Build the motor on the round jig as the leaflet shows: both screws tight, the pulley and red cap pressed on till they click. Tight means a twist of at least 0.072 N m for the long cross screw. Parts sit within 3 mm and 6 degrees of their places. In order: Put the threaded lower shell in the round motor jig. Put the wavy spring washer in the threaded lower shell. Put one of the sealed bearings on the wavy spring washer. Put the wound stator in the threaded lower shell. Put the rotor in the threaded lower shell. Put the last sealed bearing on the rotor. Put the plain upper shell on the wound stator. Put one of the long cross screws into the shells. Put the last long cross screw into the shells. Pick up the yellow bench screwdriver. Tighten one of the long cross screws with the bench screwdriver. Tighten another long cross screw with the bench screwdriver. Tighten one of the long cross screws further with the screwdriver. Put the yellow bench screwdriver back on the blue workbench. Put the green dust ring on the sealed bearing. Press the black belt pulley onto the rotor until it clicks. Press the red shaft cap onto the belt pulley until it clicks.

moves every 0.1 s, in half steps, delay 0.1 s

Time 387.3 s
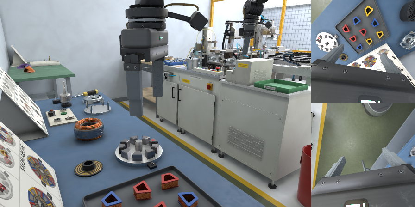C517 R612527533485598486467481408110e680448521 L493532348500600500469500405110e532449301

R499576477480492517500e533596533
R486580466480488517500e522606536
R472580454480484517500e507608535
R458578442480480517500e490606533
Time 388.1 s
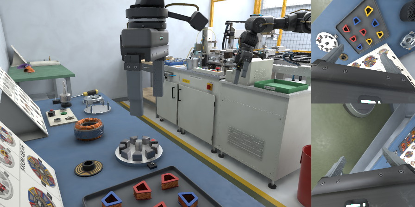C517 R600557514472585455497452412110e682488534 L493532348500600500469500405110e532449301

R420536402494460517500e409570520 Le500498500
R420526398498456517500e398548515
R423516400502454517500e386532511
R430508401505452516500e381520504
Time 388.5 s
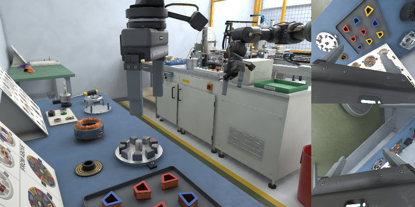C517 R582565491479580444532451419110e658504539 L493532348500600500469500405110e532449301

R439502410511452514500e382498498
R447498419515452515500e383484491
R453494431518454514500e388468485
R460492441520456513500e396456480
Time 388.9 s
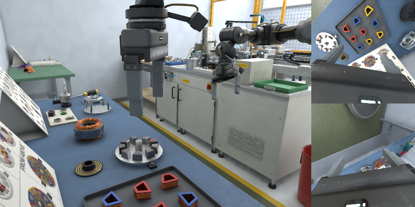C517 R571565476489583445559461429110e640503538 L493532348500600500469500405110e532449301

R467492454523458512500e404442477
R473488466526460511500e412434470
R475488478527464509500e422430469
R479488489529468508500e429432463
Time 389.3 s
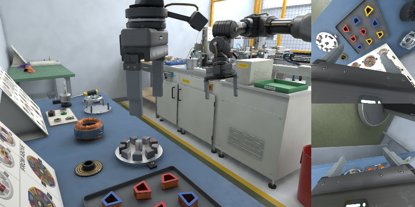C517 R564563467497591459582479446110e616489532 L493532348500600500469500405110e532448301

R482486500528472508500e444428464
R486484506528474508500e452430462
R486484511526478507500e462436465
R489484512524482506500e468442466
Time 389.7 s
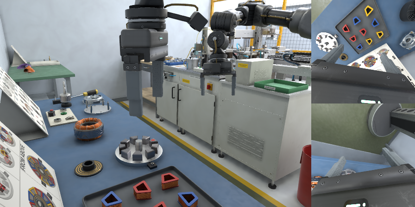C517 R561560468498597476591492460110e606475524 L493532348500600500469500405110e532449301

R491486513521484504500e474450468
R491486513517488502500e480458474
R494490512512490502500e486468479
R495492509510494503500e492476485
